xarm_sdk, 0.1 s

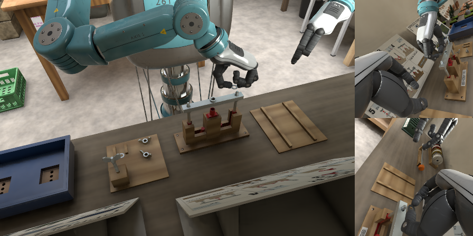R 428 65 166, 0 0 -100, 27 96 0, 3, tips 18 33 107, 19 58 108, 6 45 64. L 402 236 207, 1 -37 -93, -66 69 -28, 11, tips 15 -29 124, 15 -65 125, 6 -44 74. Base. Camera 856 -161 565, -68 12 -72, 24 97 -6
right.set_servo_cartesian([427.7, 65.1, 166.0, 180.0, -0.2, 164.6])
right.set_gripper_position(30)
right.move_thumb(18.0, 33.1, 106.5)
right.move_index(18.6, 58.4, 107.6)
right.move_middle(6.4, 44.7, 64.1)
left.set_servo_cartesian([402.3, 235.6, 207.0, -163.0, -13.7, -140.3])
left.set_gripper_position(95)
left.move_thumb(15.4, -28.7, 124.0)
left.move_index(15.4, -65.3, 125.1)
left.move_middle(6.4, -43.7, 73.8)
base.move(0.0, 0.0, 0.0)

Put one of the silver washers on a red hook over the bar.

right.set_servo_cartesian([426.3, 76.7, 158.0, 179.6, -0.1, 164.6])
right.set_gripper_position(1)
right.move_thumb(18.7, 37.1, 104.6)
right.move_index(19.3, 54.5, 105.6)
right.move_middle(6.4, 44.7, 64.0)
left.set_servo_cartesian([402.4, 234.9, 207.0, -162.9, -13.7, -140.3])
left.set_gripper_position(93)
left.move_thumb(15.6, -28.7, 124.2)
left.move_index(15.3, -65.1, 125.0)
left.move_middle(6.3, -43.9, 73.6)
